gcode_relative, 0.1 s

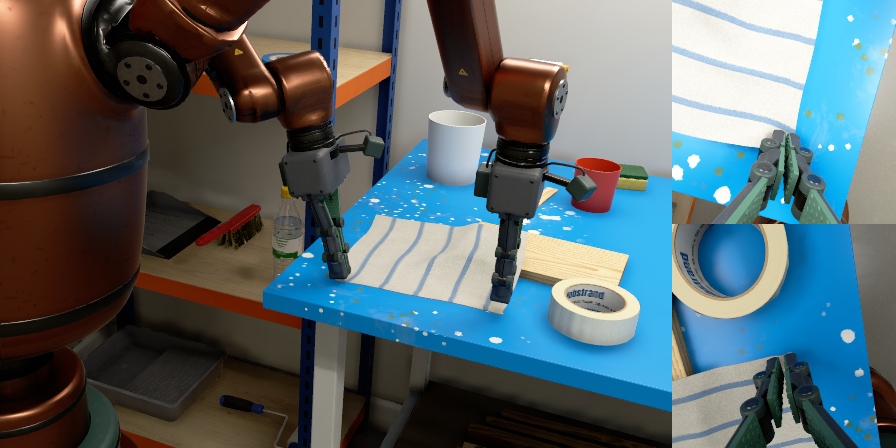R 224 -662 39, 4 0 -100, -100 -3 -4, 5. L 212 -430 22, 5 -24 -97, -100 -3 -5, 1. Camera -709 -777 522, 85 33 -41, 38 -92 5

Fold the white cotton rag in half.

T1 G91 G1 X-0.8 Y0.3 Z-2.5 A0.2 B0.2 C0.0 S25.0
T2 G91 G1 X0.0 Y0.0 Z0.0 A0.0 B0.0 C0.0 S0.1
